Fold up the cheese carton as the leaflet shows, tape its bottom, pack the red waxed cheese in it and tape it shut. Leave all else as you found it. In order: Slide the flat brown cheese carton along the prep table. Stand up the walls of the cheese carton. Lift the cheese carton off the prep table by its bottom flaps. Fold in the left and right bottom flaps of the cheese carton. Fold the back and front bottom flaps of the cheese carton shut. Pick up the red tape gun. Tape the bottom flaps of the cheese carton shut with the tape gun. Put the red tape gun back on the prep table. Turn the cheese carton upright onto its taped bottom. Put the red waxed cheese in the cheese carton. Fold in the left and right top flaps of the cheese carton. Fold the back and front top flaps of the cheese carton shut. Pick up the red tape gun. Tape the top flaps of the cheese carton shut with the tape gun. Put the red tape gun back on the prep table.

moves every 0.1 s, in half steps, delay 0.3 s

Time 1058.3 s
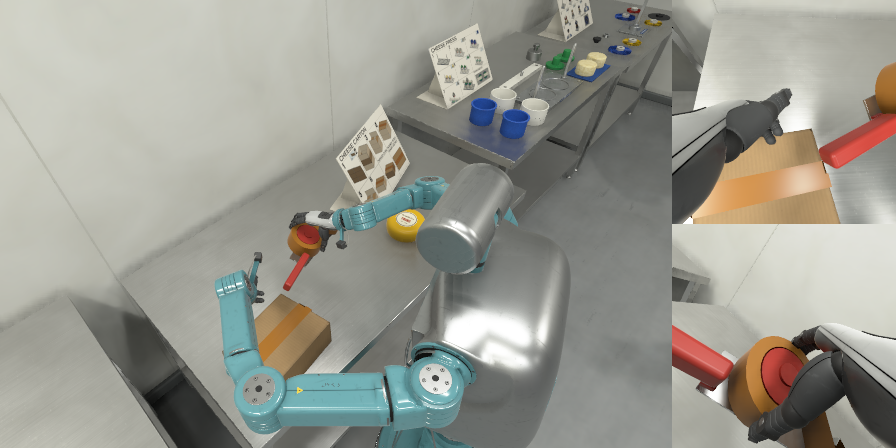C544 R468738479465593510420465549096t515492623i521610621m504608625e564717504 L447739423565571528575447461000t565405580i523419605m505416611e460690331

R478540578492506471500
R484564556494504480500
R492586532496502488500
R498596515
R499592502
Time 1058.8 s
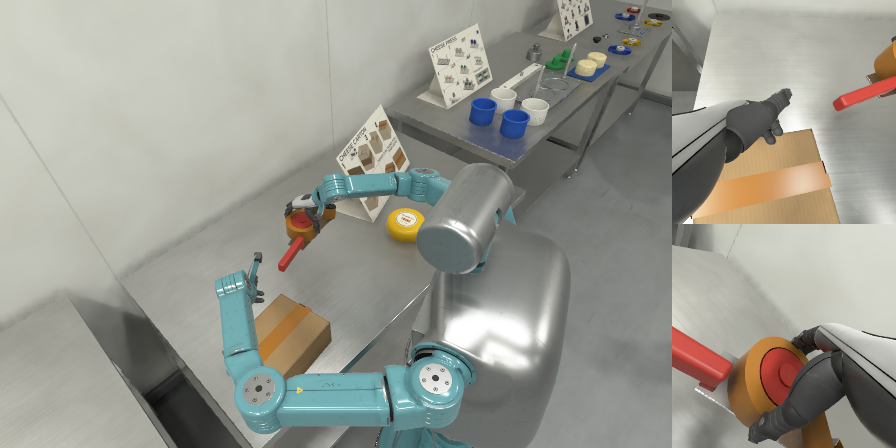C544 R463746502495600502417495555096t514492623i521609621m504608625e557710503 L447739423565571528575447461000t565405580i523419605m505416611e460690331

R501586498e503530488
R501574498
R501560498
R501544498t501537501i497474505m502478501
R501536498
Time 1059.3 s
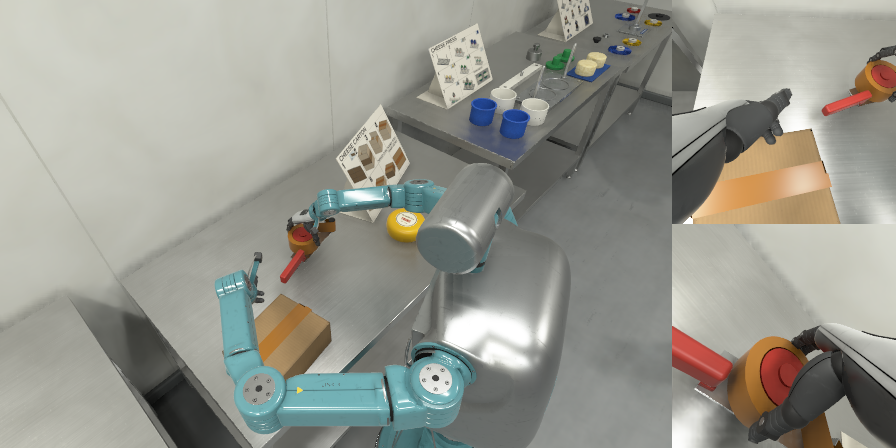C544 R462770506500600499417501556096t514492623i521609621m504608625e555718499 L447739423565571528575447461000t565405580i523419605m505416611e460690331

R500524500
hold
hold
hold
R500500500t500518503i499487504m501489502
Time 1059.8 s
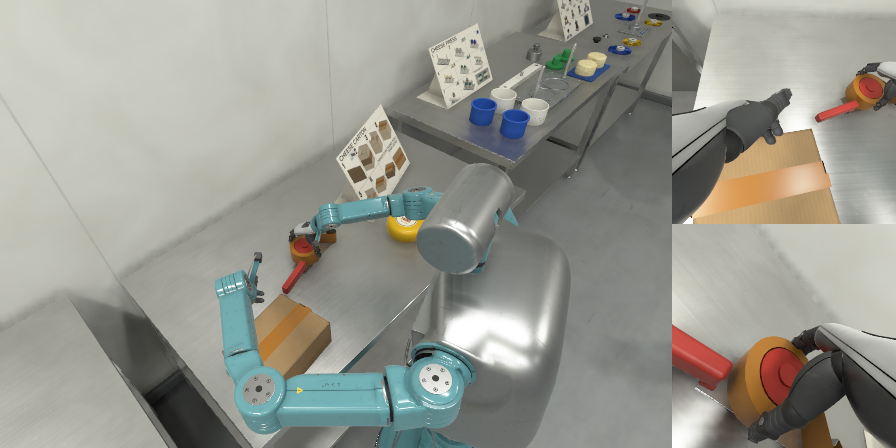C544 R462782506500600500417500556096t515492623i521609621m504608625e555723496 L447739423565571528575447461000t565405580i523419605m505416611e460690331

R500502500t500501500i500500501m500500501
R500504500t500499500i500501500m500501500
Rt500499500i500500499m500501499
R501504498t500499500i500500499m500502498
Rt500499500i500501498m500503498
Rt500492497i500511493m501508494
R500496500t501484492i500518486m501512491
R500472500t501479487i500516488m500513490
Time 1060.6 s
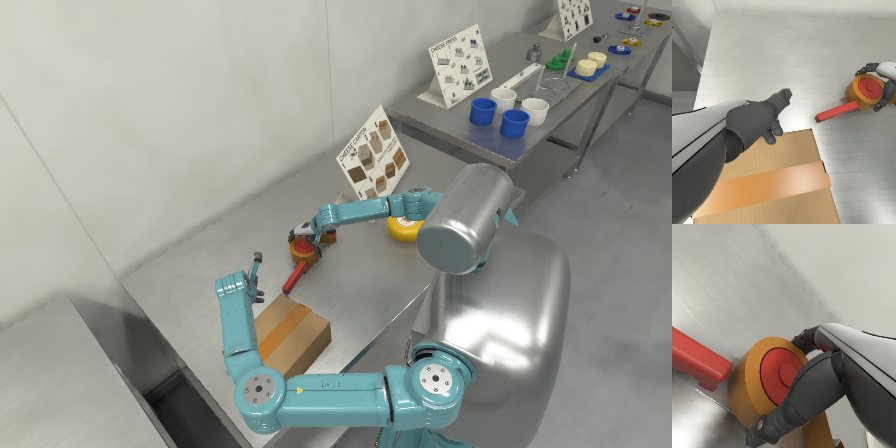C544 R462782506500600500417500556096t515488623i521612619m504610624e555723496 L447739423565571528575447461000t565405580i523419605m505416611e460691331

R500446500t500487491i500508494m500508494
R502430501t497495495
R504428498t499499499
R510426487i500499502e508468521
R521426478i500497502
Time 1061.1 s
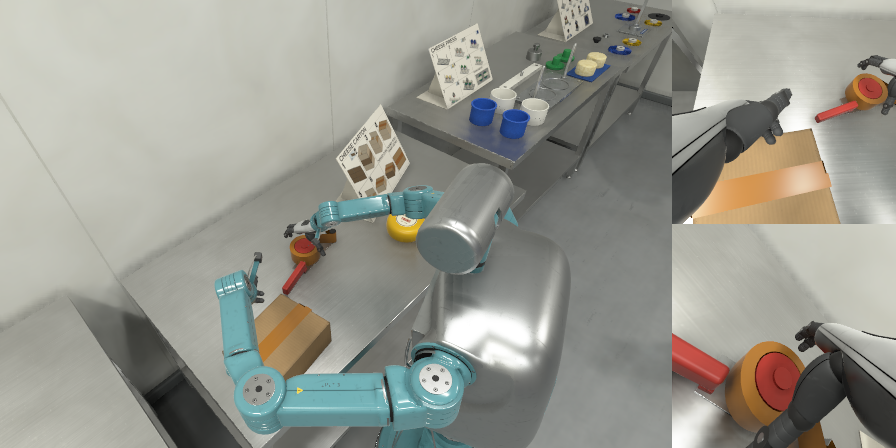C544 R462777506500600500417500556096t516469613i521630606m504624613e555721497 L447739423565571528575447461000t565405580i523419605m505416611e460691331

R530426467i500496503
R538428458i500495504
R541430453i500497503
R540436454
R525460471
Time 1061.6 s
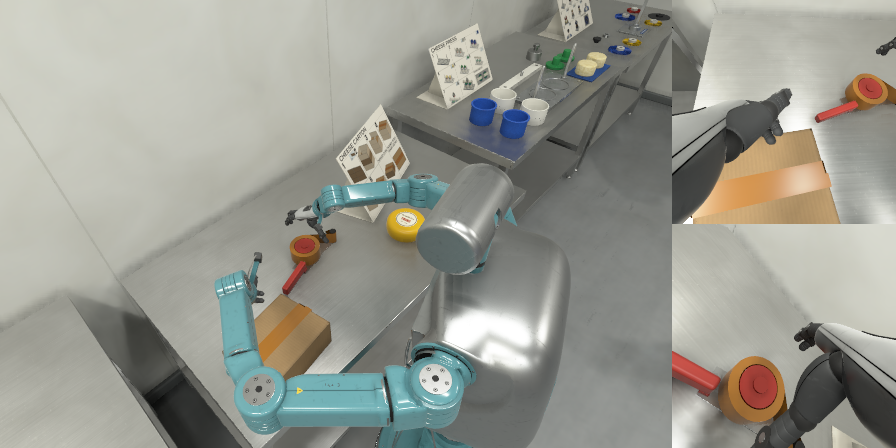C544 R466758502499600500417500556096t515468612i521627609m504625613e559714503 L447739423565571528575447461000t565405580i523419605m505416611e460691331

R509484489
hold
R500500500
hold
hold
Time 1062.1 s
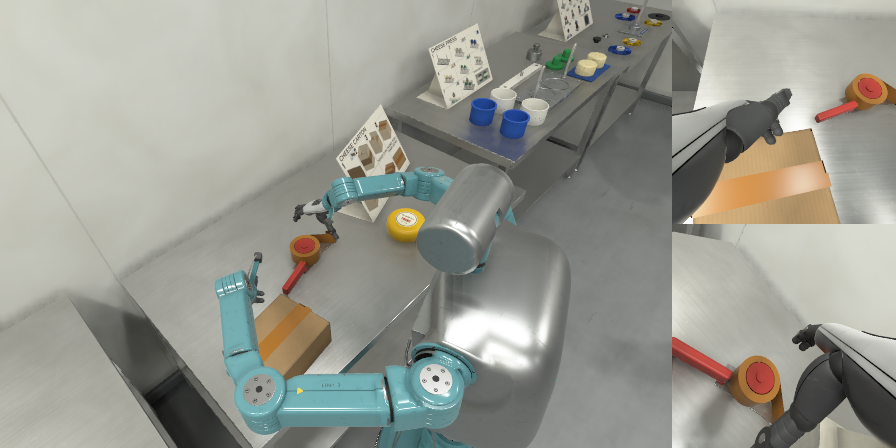C544 R474745493499600500417500556096t515468612i521625612m504625613e562711505 L447739423565571528575447461000t565405580i523419605m505416611e460691331

hold
hold
hold
hold
hold
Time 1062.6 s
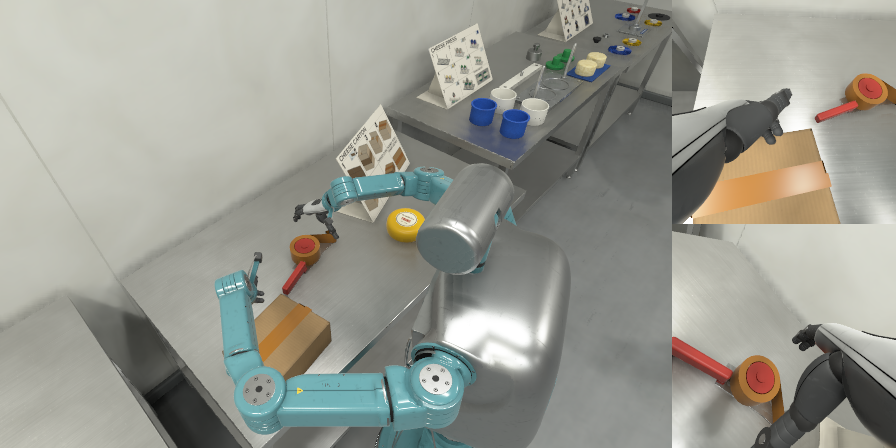C544 R474745493500600500417500556096t515468612i521624612m504625613e562711505 L447739423565571528575447461000t565405580i523419605m505416611e460691331

hold
hold
hold
hold
hold
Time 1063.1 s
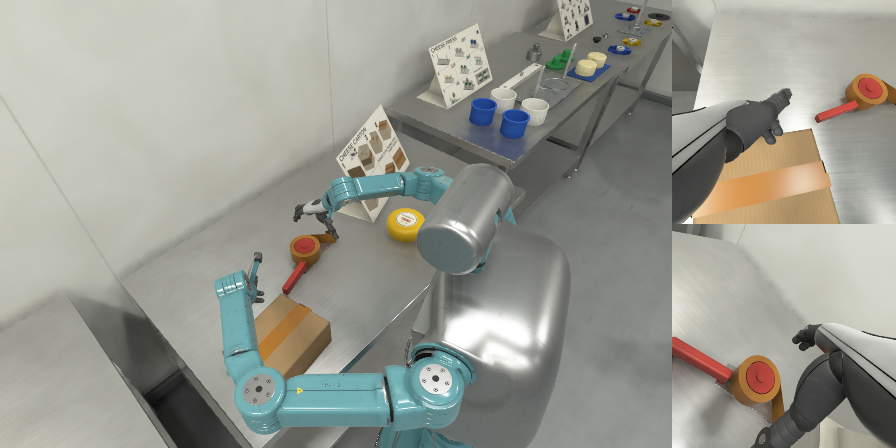C544 R474745493500600500417500556096t515468612i521624612m504625613e562711505 L447739423565571528575447461000t565405580i523419605m505416611e460691331

done
